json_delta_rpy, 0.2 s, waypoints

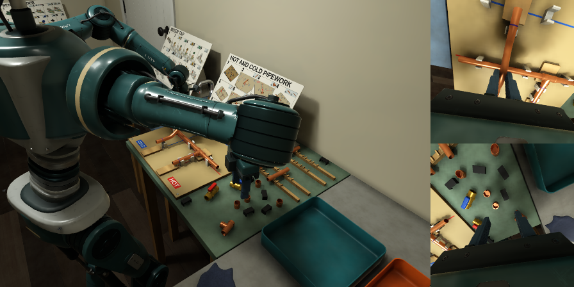R 254 -402 105, -1 1 -100, -64 -77 0, 53. L 461 -41 78, 0 0 -100, -39 -92 0, 14. Base. Camera -301 -658 683, 70 43 -58, 53 -85 1

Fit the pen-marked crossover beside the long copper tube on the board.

{"right": {"position": {"x": -13.5, "y": -0.8, "z": -8.0}, "rotation": {"roll": 0.0, "pitch": 0.0, "yaw": -9.5}}, "left": {"position": {"x": -0.1, "y": 0.0, "z": 0.2}, "grip": 0.00}}
